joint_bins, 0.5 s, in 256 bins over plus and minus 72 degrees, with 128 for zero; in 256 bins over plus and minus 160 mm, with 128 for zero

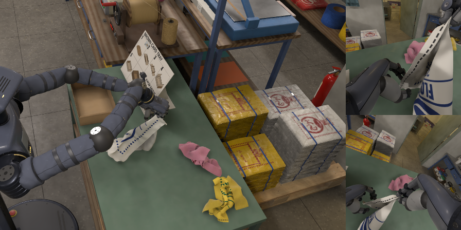R joints 109 0 -104 53 79 -75 76, 708 13 1078, 4 8 -100, 94 -34 1, 0, tips 16 43 124, 27 51 126, 6 44 123, -10 43 56, -22 42 51. L joints 79 29 -89 57 117 -36 12, 716 81 917, -13 -63 -77, -98 21 0, 32, tips 15 -23 124, 23 -70 126, 6 -70 126, -10 -40 66, -21 -39 59. Torso joints 658. Base. Camera 226 -1037 2270, 33 62 -72, 93 -36 11

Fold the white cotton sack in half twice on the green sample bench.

128 128 128 128 128 128 128 0 128 128 128 128 128 128 128 128 128 128 128 128 128 128 128 128 128 128 128 128 128 128 34 128 123 128 128 137 128 128 136 128 128 128 128 128 128 128 128 128 128 128
